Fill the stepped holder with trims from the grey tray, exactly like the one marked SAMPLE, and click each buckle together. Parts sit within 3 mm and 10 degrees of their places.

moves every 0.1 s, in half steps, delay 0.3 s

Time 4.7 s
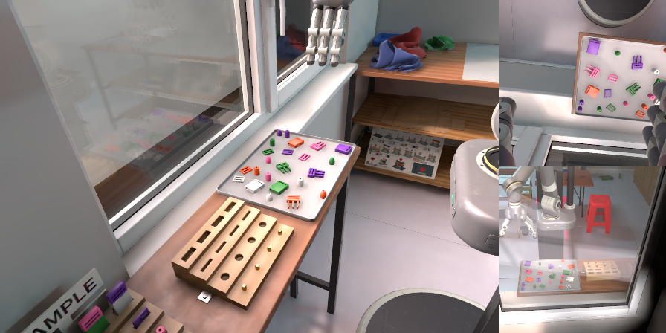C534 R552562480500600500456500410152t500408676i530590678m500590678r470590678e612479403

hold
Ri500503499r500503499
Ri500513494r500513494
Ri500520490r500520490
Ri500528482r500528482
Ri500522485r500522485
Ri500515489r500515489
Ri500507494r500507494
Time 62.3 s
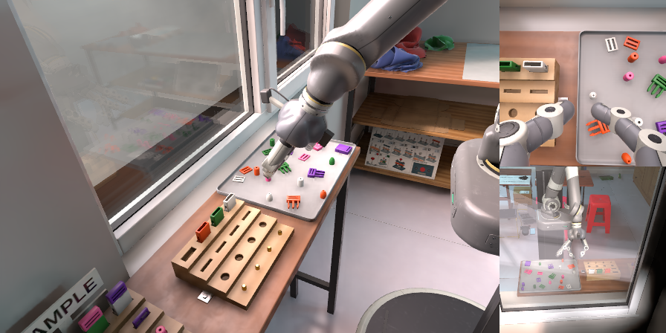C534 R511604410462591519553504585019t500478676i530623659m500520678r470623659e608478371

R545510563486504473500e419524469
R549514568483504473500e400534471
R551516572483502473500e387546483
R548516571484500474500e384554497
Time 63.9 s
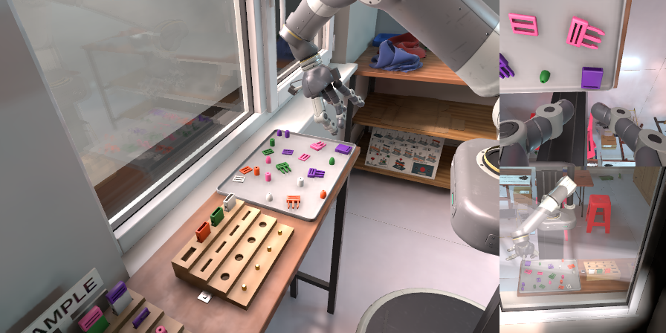C534 R557616469538588470560501580020t500477676i530623659m500520678r470623659e550514404

R499506498
hold
R500500500500500500500
hold
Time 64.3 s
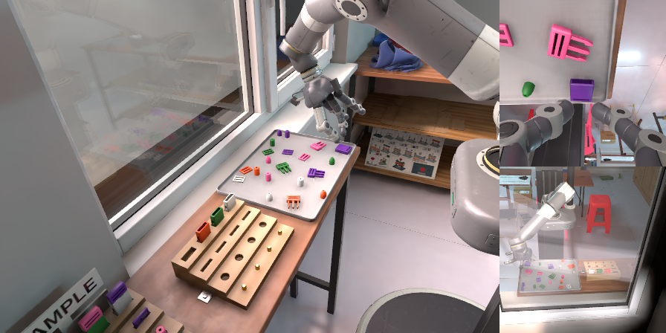C534 R558622470539587470560500580020t500477676i530623659m500520678r470623659e549517405

hold
R502506499
R503512498
R506514498
R506516498
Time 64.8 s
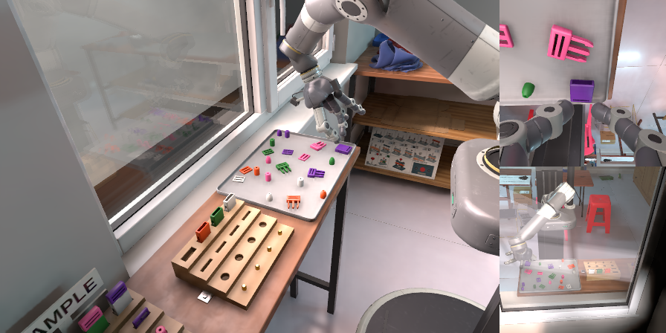C534 R558622470539587470560500580020t500477676i530623659m500520678r470623659e549517405

R503516500
R500514500
R498510501
R500508500
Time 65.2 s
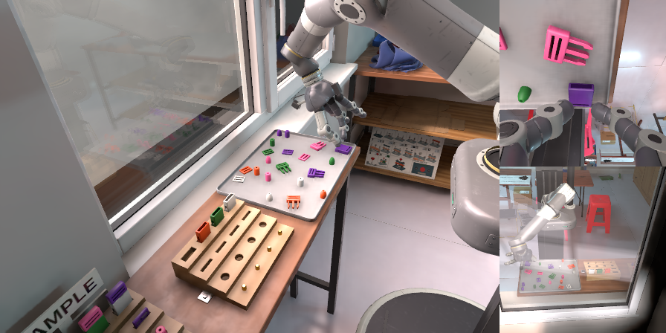C534 R559626469539587470560500580020t500477676i530623659m500520678r470623659e548519406

R501506502
hold
R500500500
Rt500503500i500502498m500497500r500502498
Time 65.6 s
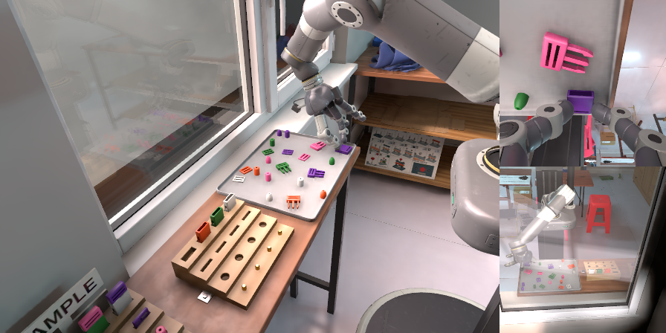C534 R559628469539587470560500580020t500477676i530623659m500520678r470623659e547520406

Rt500505500m500496500
Rm500496500
Rt500505500m500495500
Rt500505500m500495500
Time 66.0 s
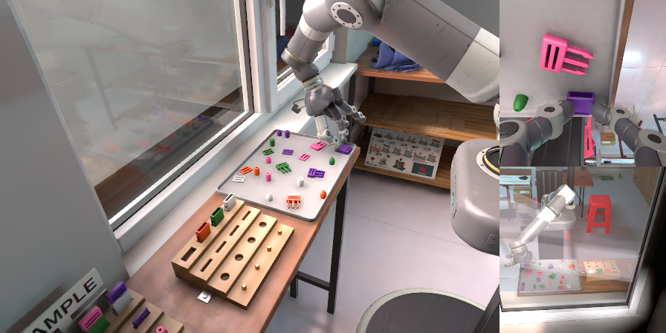C534 R559628470539587470560500580016t500479676i530622659m500518678r470622659e547520406

Rt500505500m500501500
Rt500502499i500502498m500497498r500502498
Rt500502499i500499500m500495498r500499500
Ri500498502r500498502
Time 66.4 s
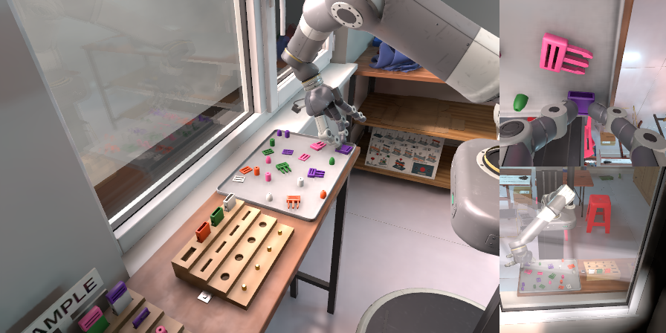C534 R559628470539587470560500580011t500483676i530622660m500517679r470622660e547520406

Rt500502499i500498502r500498502
R500490500i500499500r500499500
R500478500i500499500r500499500
R498460497
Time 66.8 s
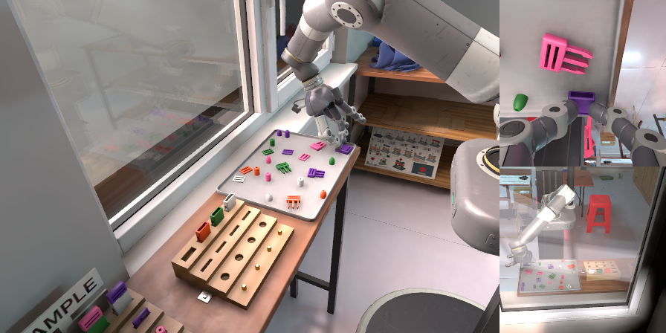C534 R559628470539587470560500580011t500483676i530618663m500517678r470618663e547520406

R493448490502500503500i500494504r500494504e516470474
R479450468507498510500
R464460447510498515500
R455468437513498518500
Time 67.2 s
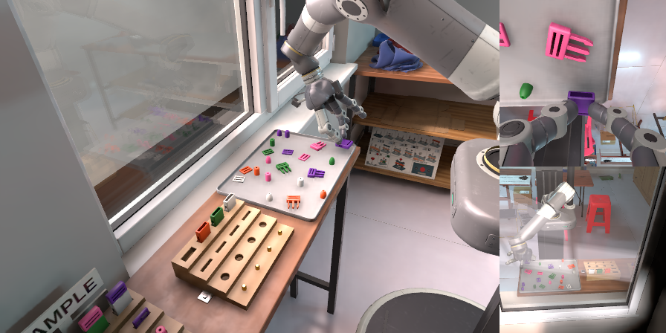C534 R558619468537588472560500580011t500482676i530614665m500516678r470614665e550515403

R453474435512498521500
R454478432514498522500
R453480431514498522500
R453480431514498522500e555462426
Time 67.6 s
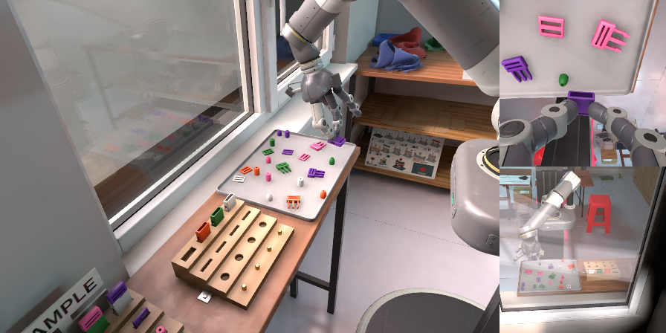C534 R549613456526594480559501581011t500482676i530611667m500516678r470611667e558503386

R452480433515500521500e558466429
R452480436514498520500e562468439
R452480436512498521500e566472448
R452482436514498522500e583464468
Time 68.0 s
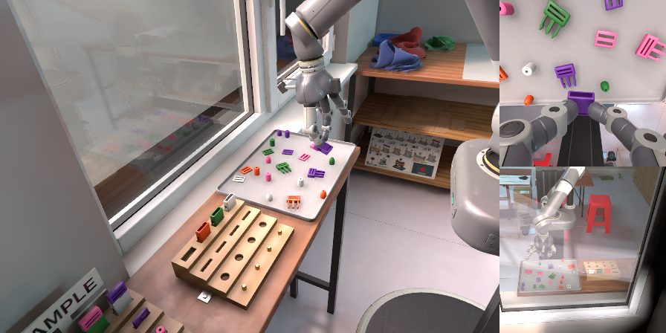C534 R538609441510599492558501582011t500482676i530611667m500516678r470611667e571493370

R455482434514498522500e598454496
R456480435514498522500e599454518
R455480437514498522500e593462530
R453484435515498521500e577474531
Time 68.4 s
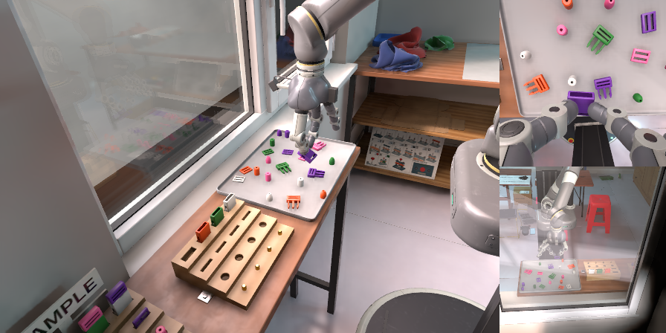C534 R526604427493600503556501583011t500482676i530611667m500516678r470611667e589485363

R451488435515498521500e555484522
R446496435514498522500e529494492
R445502436514498522500e507506458
R445508436514498522500e495514437
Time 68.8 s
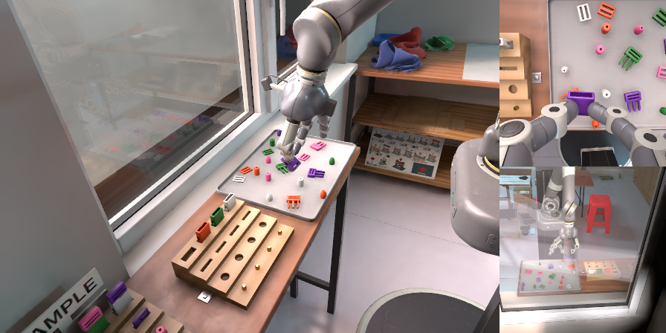C534 R514601411475596515554501584010t500482676i530611667m500516678r470611667e605479368

R443510438515498524500e488522428
R444512442515498524500
R444512442514498522500
R444510442514498522500
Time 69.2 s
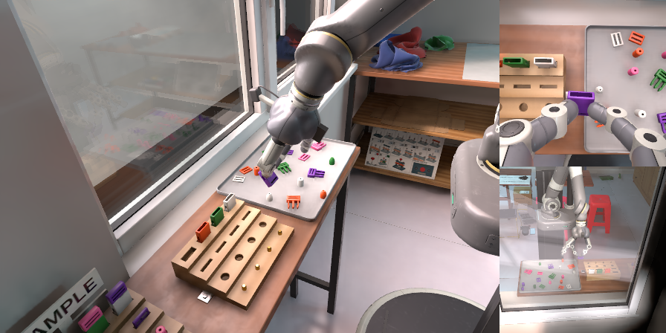C534 R502602399461589524553500585010t500482676i530611667m500516678r470611667e604482355

R444508439515498524500
R447510440515498524500
R449514443516498523500
R446514442516498523500
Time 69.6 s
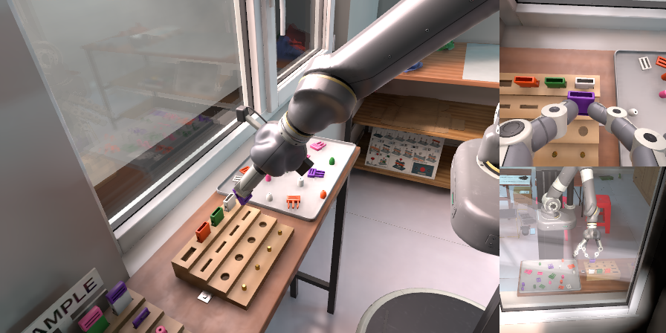C534 R489604385446578532552500586010t500482676i530611667m500516678r470611667e601492336

R448512441514498522500
R447510440514498522500
R446512445515498521500
R457522454513498518500
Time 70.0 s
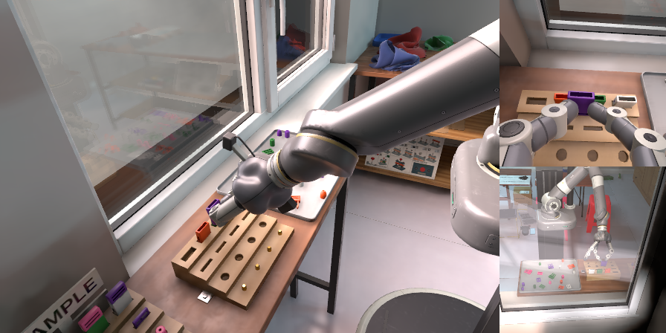C534 R477606372434564540551499586010t500482676i530611667m500516678r470611667e600509314

R472532471508498514500
R488534487
R497530495
R500516500
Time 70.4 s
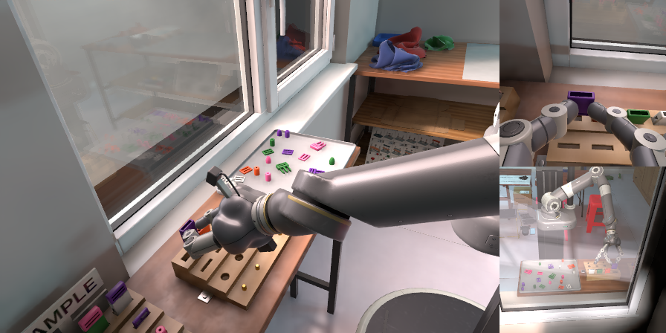C534 R467611362426551544550497587010t500482676i530611667m500516678r470611667e600532299

hold
R501500502
hold
hold
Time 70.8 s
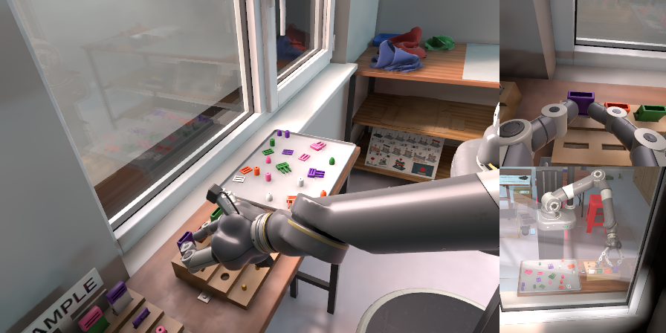C534 R466615362426550544550498587010t500482676i530611667m500516678r470611667e599535297

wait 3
R499500498502500503500
R500502497501498509500
R501502494501498512500
R502502499
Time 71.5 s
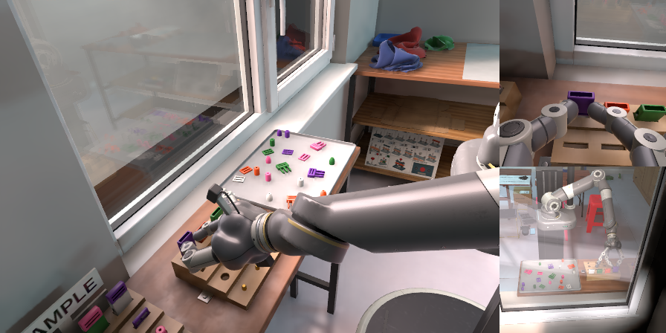C534 R466615362425550544550498587010t500482676i530611667m500516678r470611667e600536297

hold
R498502501
hold
R499502498
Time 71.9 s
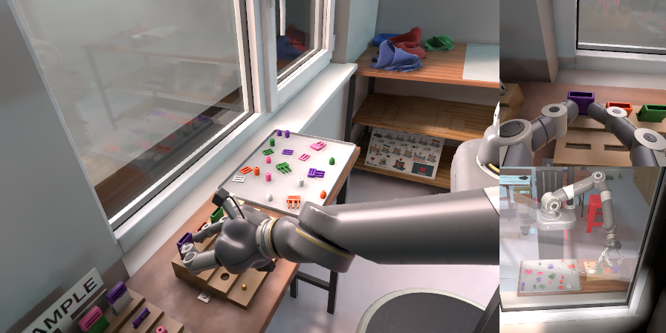C534 R466615361422545544549500587010t500482676i530611667m500516678r470611667e601539295

R500504500
hold
R500502500
R500502500
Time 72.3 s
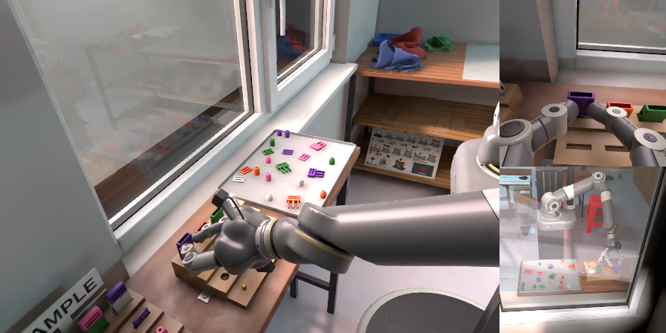C534 R466616361422545544549500587010t500482676i530611667m500516678r470611667e601540295

R500504500
R500506500
R500506500
R500506500
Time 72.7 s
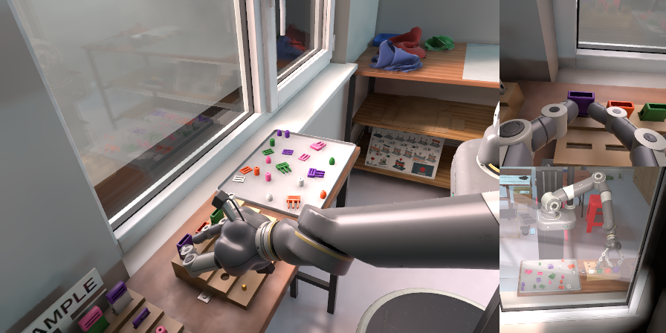C534 R466616361422545544549500587010t500483676i530611667m500516678r470611667e601541295

R500506500
hold
R500502500
hold
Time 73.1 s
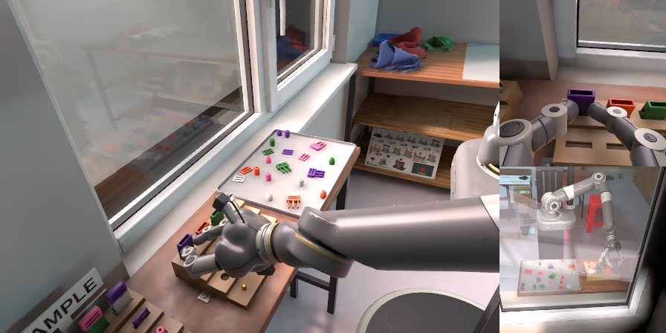C534 R466617361422545544549500587011t500483676i530611667m500516678r470611667e600542294

hold
R500498500
R500496500
R501494502498500497500
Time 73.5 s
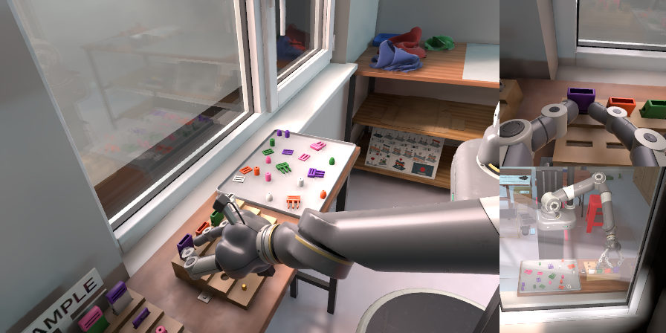C534 R466618361422545544549500587010t500483676i530611667m500516678r470611667e600542294

R503492500497500495500
R503496500
R502502499499500498500
hold
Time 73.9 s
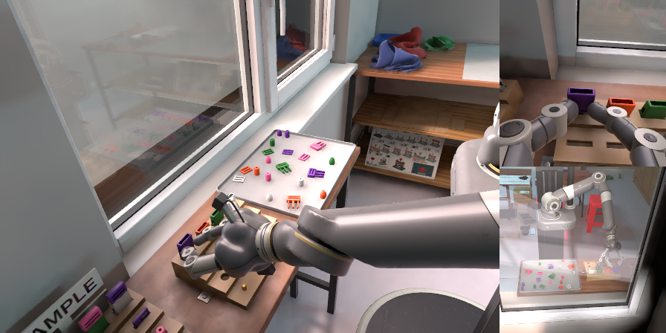C534 R467617361423547543549500587010t500483676i530611667m500516678r470611667e600538296

hold
hold
hold
R501500502
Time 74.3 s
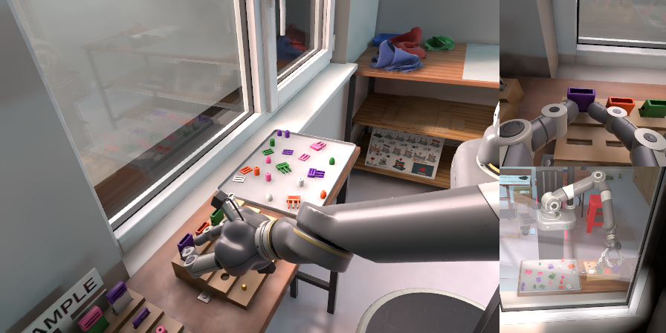C534 R467617361424548543549500587010t500483676i530611667m500516678r470611667e600537296

R501498504
hold
hold
R500502500
hold
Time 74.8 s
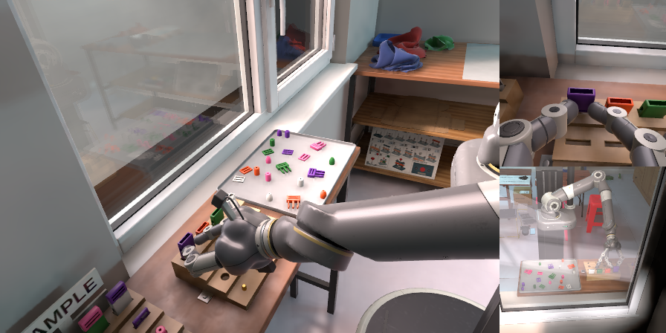C534 R467617361424548543549500587010t500483676i530611667m500516678r470611667e600537297

R500502500
hold
R500502500
R500504500499502498500
hold
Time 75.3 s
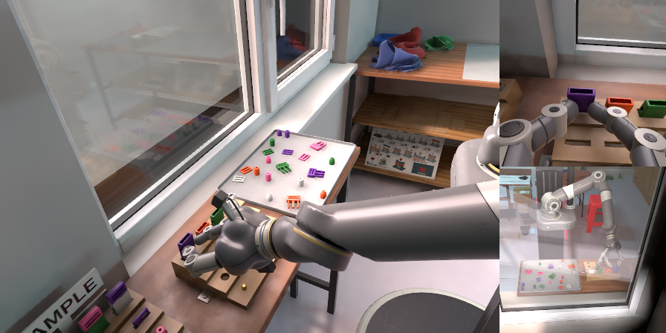C534 R467617361424548543549500587010t500483676i530611667m500516678r470611667e599537296

R501502502500500500500
R501502502
hold
hold
